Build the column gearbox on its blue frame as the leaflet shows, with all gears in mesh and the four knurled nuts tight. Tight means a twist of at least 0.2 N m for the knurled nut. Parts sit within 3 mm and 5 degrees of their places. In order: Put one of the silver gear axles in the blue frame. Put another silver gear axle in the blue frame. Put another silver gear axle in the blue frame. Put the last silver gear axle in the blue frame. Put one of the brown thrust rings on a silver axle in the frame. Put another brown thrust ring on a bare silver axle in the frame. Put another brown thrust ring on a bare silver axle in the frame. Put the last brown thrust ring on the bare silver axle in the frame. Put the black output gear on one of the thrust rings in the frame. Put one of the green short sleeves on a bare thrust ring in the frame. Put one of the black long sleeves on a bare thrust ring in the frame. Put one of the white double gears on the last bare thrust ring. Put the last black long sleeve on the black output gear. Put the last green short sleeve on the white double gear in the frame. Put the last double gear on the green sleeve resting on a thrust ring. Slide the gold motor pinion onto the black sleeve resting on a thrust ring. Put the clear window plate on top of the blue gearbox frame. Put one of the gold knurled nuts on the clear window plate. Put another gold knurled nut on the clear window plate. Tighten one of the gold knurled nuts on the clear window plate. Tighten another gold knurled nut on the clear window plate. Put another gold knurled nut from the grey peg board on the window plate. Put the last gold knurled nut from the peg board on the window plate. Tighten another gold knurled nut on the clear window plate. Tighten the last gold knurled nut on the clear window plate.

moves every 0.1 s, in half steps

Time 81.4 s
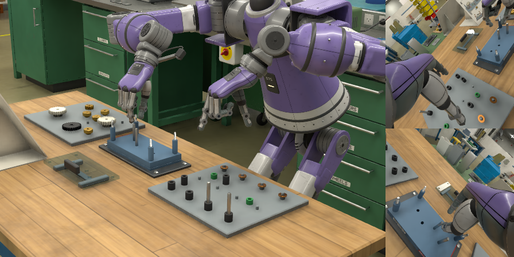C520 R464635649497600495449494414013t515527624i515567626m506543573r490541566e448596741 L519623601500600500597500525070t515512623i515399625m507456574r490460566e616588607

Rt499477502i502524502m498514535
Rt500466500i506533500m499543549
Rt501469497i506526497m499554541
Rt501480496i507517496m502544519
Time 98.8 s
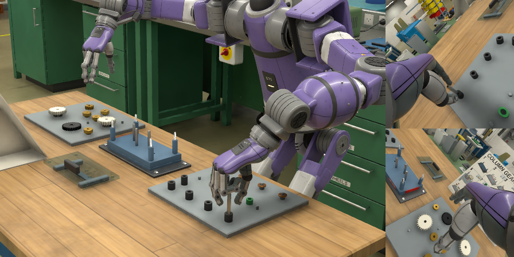C520 R434623705499600500456500410096t515488623i524606624m506606625r490541566e461588799 L521648553496600499597504525012t515472624i515434625m507456574r490459566e604597604

hold
Lt500496500i500504500
Lt500496500i500504500
Lt500496500i500504500
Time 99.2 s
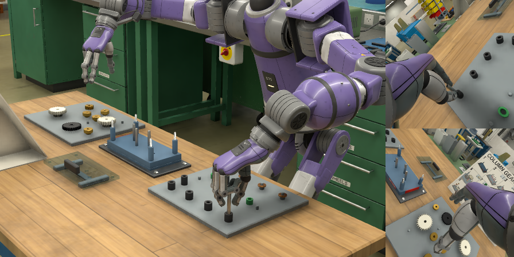C520 R434623705499600500456500410096t515488623i524606624m506606625r490541566e461588799 L521648553496600499597504525004t515466624i515439625m507456574r490459566e604597604

Lt500496500i501504500
Lt500496500i501504500
Lt500496500i501504500
Lt500495500i500504500
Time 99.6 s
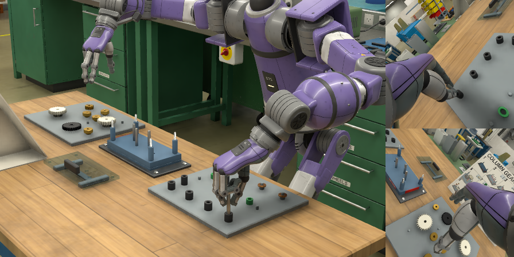C520 R434623705499600500456500410096t515488623i524606624m506606625r490541566e461588799 L521648553496600499597504525000t515463625i516442626m507456574r490459566e604597604

Lt500497499i500502499
Lt501493497i501506497m500500498r500500498
L500494500t501492497i501508497m500500497r500500497
L500484500t501492497i501509497
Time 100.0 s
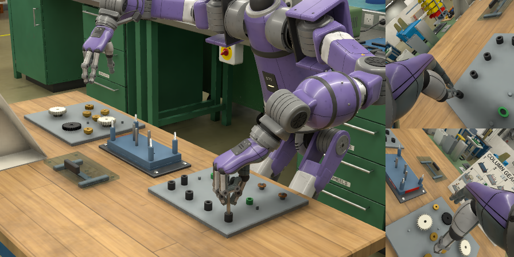C520 R434623705499600500456500410096t515488623i524606624m506606625r490541566e460588799 L521647553497600499597504525000t515462624i516443625m507456572r490459564e604597604

L500466500m500500497r500500497
L500450502m500500497r500500497
L493436511m500500497e504476500
L485428526500502500500m500500497r500500497
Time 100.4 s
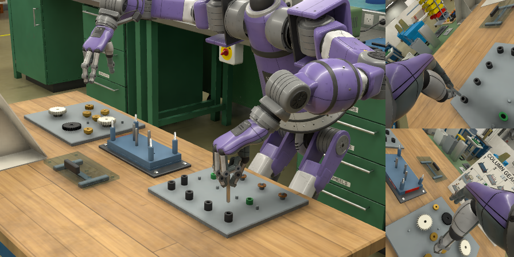C520 R434623705499600500456500410096t515488623i524606624m506606625r490541566e461588799 L520638554496600499597504525000t515462624i516443625m507456569r490459561e604594603

L475432547
L463444568500502500500m500500497r500499497
L455460583500502500500
L452478590502504500500m500500497r500499498
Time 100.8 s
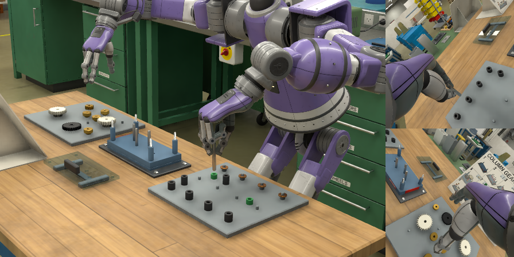C520 R434623705499600500456500410096t515488623i524606624m506606625r490541566e461588799 L512625570496600499597504524000t515462624i516443625m507456565r490458557e605591603

L448490592
L446496596500504500500e477496494
L450500596500504500500m500499498r500499499e475496495
L448500598502506500500e467498494
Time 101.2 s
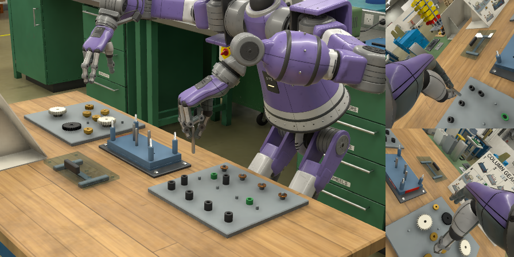C520 R434623705499600500456500410096t515488623i524606624m506606625r490541566e460588799 L502624588496600499598504522000t515462624i516443625m507456564r490458556e600590602

L448500596502506500500
L446500596
L448500594500504502500
L448500596
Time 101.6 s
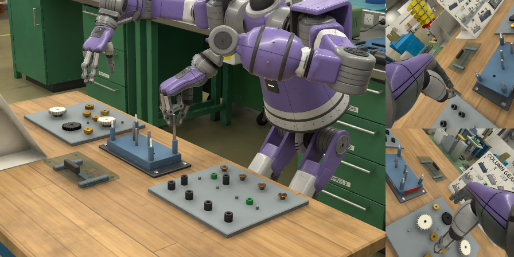C520 R434623705499600500456500410096t515488623i524606624m506606625r490541566e461588799 L491625609496600499598504518000t515462624i516443625m507455562r490457556e589591601

L450504596500504500500e430500500
L450508594500504500500e424498504
L455514583e428504508
L463520568e443510508
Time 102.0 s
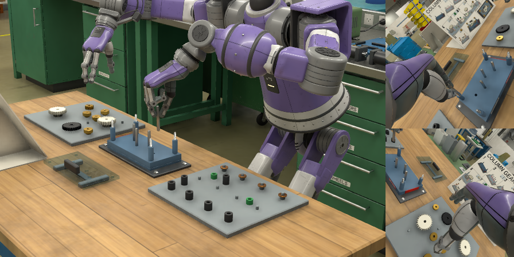C520 R434623705499600500456500410096t515488623i524606624m506606625r490541566e461588799 L479627630496600499599504516000t515462624i516443625m507455562r490457556e574591602

L475530545
L486536524
L497548508
L500558502500502500500
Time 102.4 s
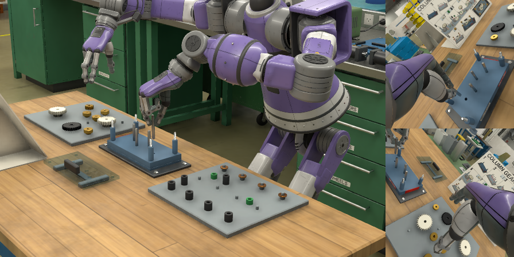C520 R434623705499600500456500410096t515488623i524606624m506606625r490541566e460588799 L477634635496600499599504516000t515462624i516443625m507455562r490457556e568596603

L500552500
L500536500
L500518500
hold
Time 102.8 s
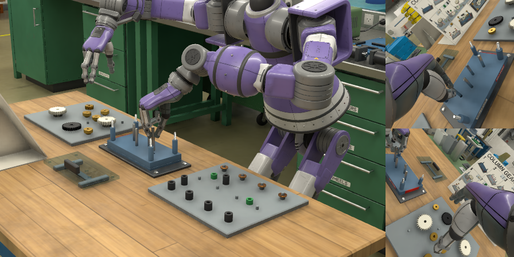C520 R434623705499600500456500410096t515488623i524606624m506606625r490541566e460588799 L477642635496600499599504515000t515462624i516443625m507455562r490457556e569600603

hold
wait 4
L502504498502500504500
L502508496503500506500
L502510498
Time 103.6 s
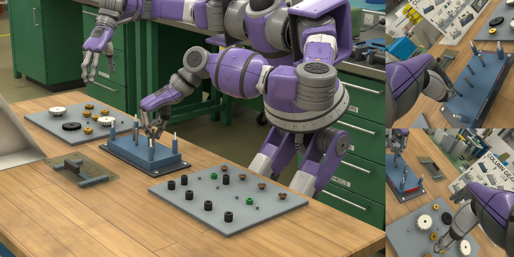C520 R434623705499600500456500410096t515488623i524606624m506606625r490541566e460588799 L477643635494600500599506516000t515462624i516443625m507455562r490457556e571601603

L500510500
L500510500
L500510500
L500510500
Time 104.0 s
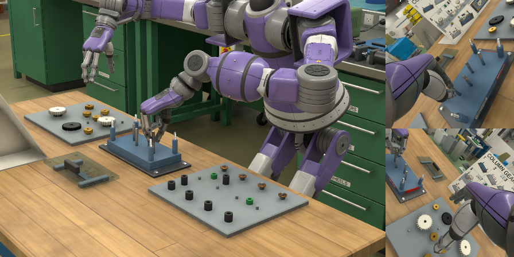C520 R434623705499600500456500410096t515488623i524606624m506606625r490541566e460588799 L477645635493600500599506516000t515462624i516443625m507455562r490457556e571602603

L500510500
L500510500
L500508500
L500506500
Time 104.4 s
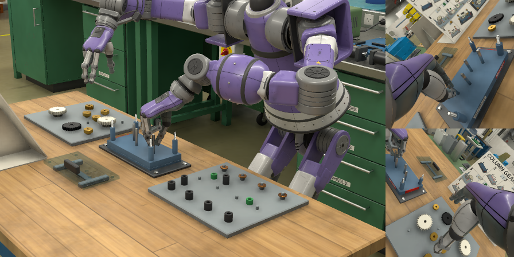C520 R434623705499600500456500410096t515488623i524606624m506606625r490541566e460588799 L477647635493600500599506515000t515462624i516443625m507455562r490457556e571603603

hold
hold
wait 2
L500498500t500494498i501506498
Lt500498499i500502499e502492498
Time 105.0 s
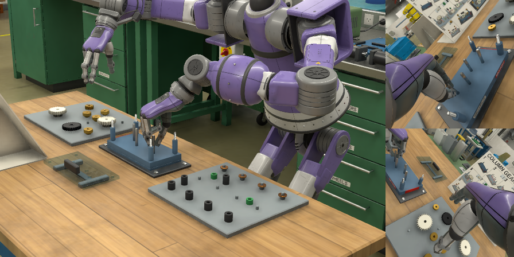C520 R434623705499600500456500410096t515488623i524606624m506606625r490541566e460588799 L477648635493600500599506515000t515462624i516443625m507455562r490457556e571603603

L500496500t500501500i500499500
L500496500t500501500
L500488500t500502500i500498500
L500478500t500502500i499498500
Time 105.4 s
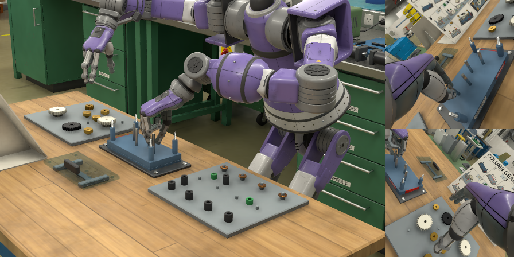C520 R434623705499600500456500410096t515488623i524606624m506606625r490541566e461588799 L477646635493600500599506516000t515464624i516442625m507455562r490457556e571602603

L500460500t500506500i499494500m500500502r500501502
L500448500t500507500i499494500r500501505
L500454500t500506500m499501507r500501505
L500470502t500504500i500497500m499503506r500501506
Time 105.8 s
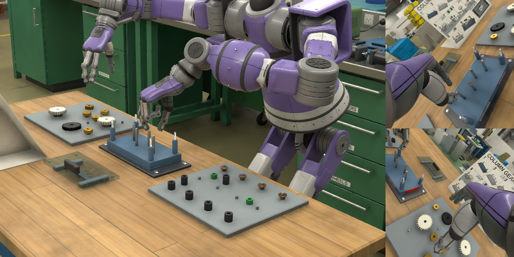C520 R434623705499600500456500410096t515488623i524606624m506606625r490541566e461588799 L477637635493600500599506516010t515471624i515435625m507456567r490458560e571598603

L500486502m499501507r500501505
L500494500m500499504r500501504
Lm500499504r500501503
hold
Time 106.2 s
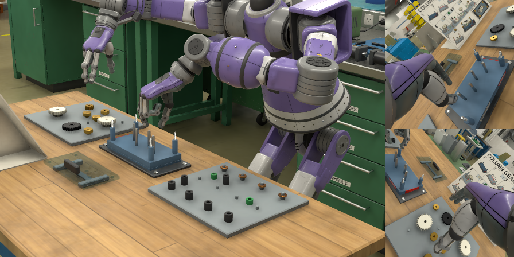C520 R434623705499600500456500410096t515488623i524606624m506606625r490541566e461588799 L477635635493600500599506516012t515472624i515434625m506456573r490460566e570597603

Lr500500501
Lt500502501i499497501
Lt500512502i499486502
Lt500526502i499473501
Lt500534499i500469499m500500501
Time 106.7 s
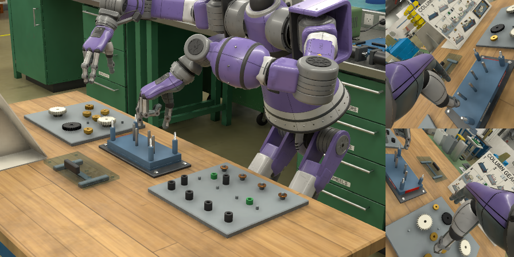C520 R434623705499600500456500410096t515488623i524606624m506606625r490541566e461588799 L477635635493600500599506516030t515483626i514421627m506456574r490460566e570597603

Lt501529497i501474497
hold
hold
Li500497499
hold
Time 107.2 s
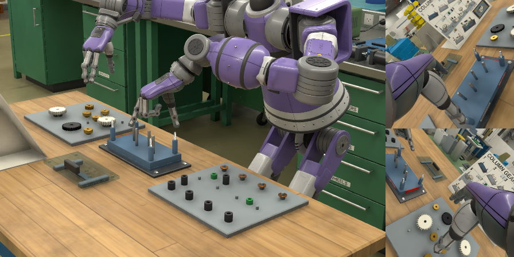C520 R434623705499600500456500410096t515488623i524606624m506606625r490541566e461588799 L477635635493600500599506516070t515511623i515397625m506457574r490460566e570597603

hold
hold
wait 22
L508494497t500499500i500501500
L521488492t500494501i500507501
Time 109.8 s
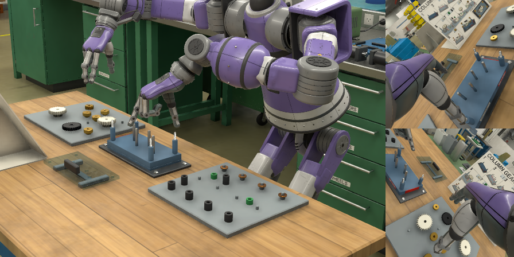C520 R434623705499600500456500410096t515488623i524606624m506606625r490541566e461588799 L477635635494600500599506515071t515512623i515395624m506457574r490460566e571597602

L546488481t500488501i500511501
L569492472500500498500t500486500i500514499e574486492
L587494464502498496500t500487495i500514491e596482494
L594498461t499488489i500514485e603484503
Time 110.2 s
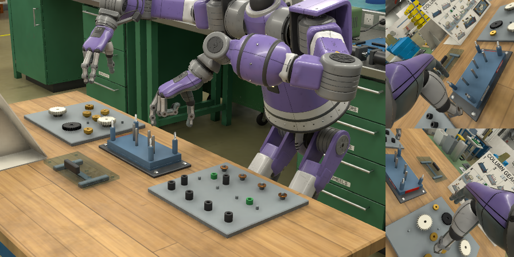C520 R434623705499600500456500410096t515488623i524606624m506606625r490541566e461588799 L491633629494600500599506516048t516496623i515412623m506457574r490460566e586594601

L598506461500500496500t500488484i501512485e614488510
L598512461499500494500t500490487i501511491e613488518
L593528464t501489492i501509497e604490527
L581544469502500496500t500498499i500501499
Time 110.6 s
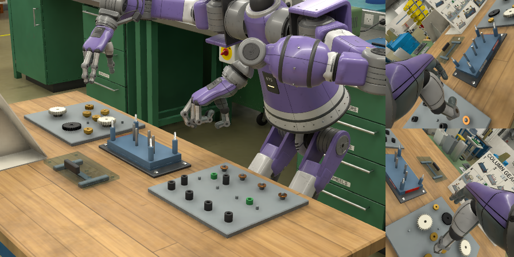C520 R434623705499600500456500410096t515488623i524606624m506606625r490541566e460589799 L512636621497600500599503516026t516483608i516427608m506457574r490460566e610592605

L560560475502500496500t501495498i501504498m500500497r500500498
L538568484500500496500i500502500m500499500r500500499
L517556492t501496499m500500501r500500501
L506538497500500498500i500501501m500500502r500500501
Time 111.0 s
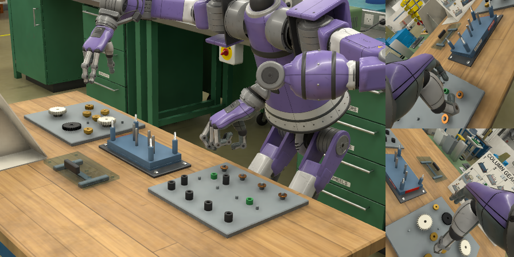C520 R434623705499600500456500410096t515488623i524606624m506606625r490541566e461589799 L521647617499600500599501516021t517478606i517429607m506456573r490460565e619592609

L502518500t500501500i501502499
Lt500498499i501504498m500500497r500500498
Lt500501500i500501500m500500499r499500500
Lt500499500i499498501r500500501
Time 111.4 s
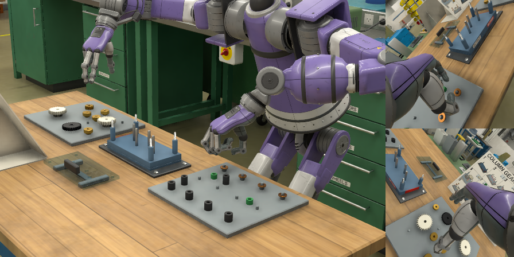C520 R434623705499600500456500410096t515488623i524606624m506606625r490541566e460588799 L521651617500600500599500516018t517477606i518432607m506456573r490460565e619593609

Lm500500502r500500501
Lm500500501
hold
L500506498
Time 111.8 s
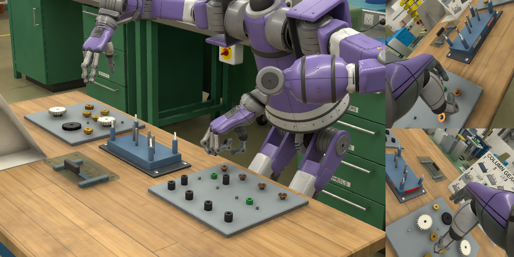C520 R434623705499600500456500410096t515488623i524606624m506606625r490541566e460588799 L521651617500600500599500516019t517476606i517430608m506456574r490460566e619593609

L500512498
L500522498
L500528500
L498532500
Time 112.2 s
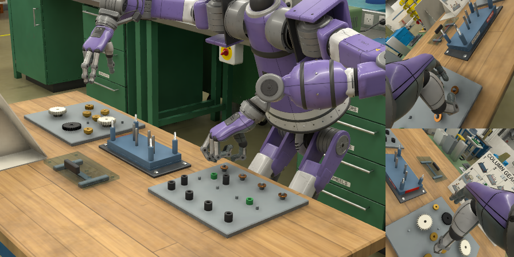C520 R434623705499600500456500410096t515488623i524606624m506606625r490541566e460588799 L521655617500600500599500516019t517476606i517430608m506456574r490460566e618594608

L500530500t500496500i500504500
L500522500t501495500i501505500
L500514500i501505500
Li501505500
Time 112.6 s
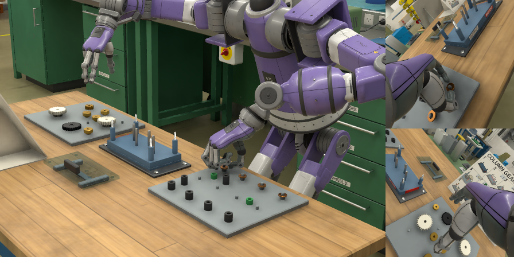C520 R434623705499600500456500410096t515488623i524606624m506606625r490541566e460588799 L521660617500600500599500516012t518472606i518434608m506456574r490460566e618596608

Li500505500
Lt500499500i500505500
Lt500498500i501505500
Lt500496500i501505500
